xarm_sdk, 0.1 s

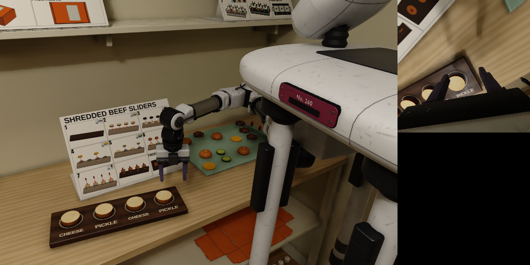R 486 290 78, 0 1 -100, -25 -97 -1, 69. Base. Camera -354 518 673, 84 -32 -43, -35 -94 2
arm.set_servo_cartesian([485.8, 290.1, 78.1, -179.6, 0.2, -14.3])
arm.set_gripper_position(530)
base.move(0.0, 0.0, 0.0)

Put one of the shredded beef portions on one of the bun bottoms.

arm.set_servo_cartesian([518.4, 248.0, 82.1, -179.6, 0.2, -12.3])
